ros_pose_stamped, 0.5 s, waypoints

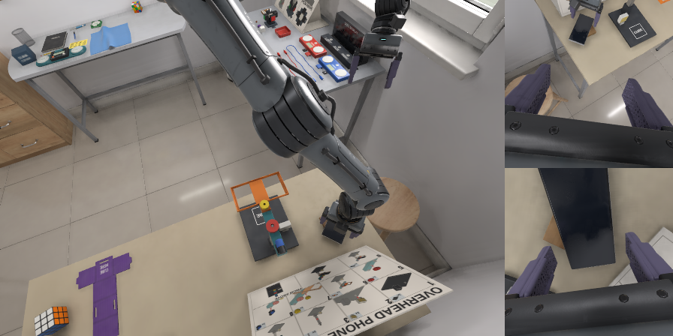R 474 -268 47, 0 0 -100, 100 1 0, 90. L 374 82 334, 15 -71 -69, -98 -21 0, 94. Base. Camera 407 -561 818, -34 39 -86, 85 51 -10
right_pose: {position: {x: 0.4736, y: -0.2684, z: 0.0467}, orientation: {x: -0.702, y: -0.712, z: -0.001, w: 0.003}}
right_gripper: {position: 0.0897}
left_pose: {position: {x: 0.3736, y: 0.0819, z: 0.3343}, orientation: {x: 0.713, y: -0.579, z: 0.308, w: 0.248}}
left_gripper: {position: 0.0940}
base: {forward: 0.0000, left: 0.0000, turn_left: 0.000}

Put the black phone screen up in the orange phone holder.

right_pose: {position: {x: 0.4722, y: -0.2688, z: 0.0284}, orientation: {x: -0.702, y: -0.712, z: -0.001, w: 0.002}}
left_pose: {position: {x: 0.3735, y: 0.0821, z: 0.3344}, orientation: {x: 0.713, y: -0.579, z: 0.308, w: 0.248}}
base: {forward: -0.0001, left: -0.0002, turn_left: 0.000}
